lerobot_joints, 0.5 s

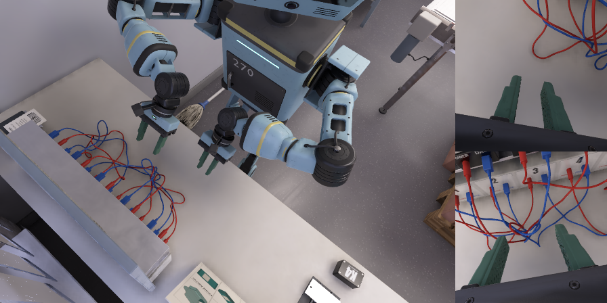R joints 122 24 -105 103 -106 74 -98, 543 -78 233, 51 0 -86, 0 -100 1, 60. L joints 114 27 -109 122 -121 77 -79, 452 80 146, 50 -1 -86, -1 -100 0, 27. Torso joints 488. Base. Camera 819 303 1008, -47 -21 -86, -62 77 15
{"right_j1.pos": 122.5, "right_j2.pos": 24.3, "right_j3.pos": -104.8, "right_j4.pos": 102.7, "right_j5.pos": -106.1, "right_j6.pos": 73.8, "right_j7.pos": -98.2, "right_grip.pos": 54, "left_j1.pos": 114.5, "left_j2.pos": 26.8, "left_j3.pos": -108.8, "left_j4.pos": 121.8, "left_j5.pos": -120.9, "left_j6.pos": 76.9, "left_j7.pos": -78.7, "left_grip.pos": 24, "t1.pos": 488.3, "forward.pos": 0.0, "left.pos": 0.0, "turn_left.pos": 0.0}

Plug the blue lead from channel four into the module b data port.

{"done": true}
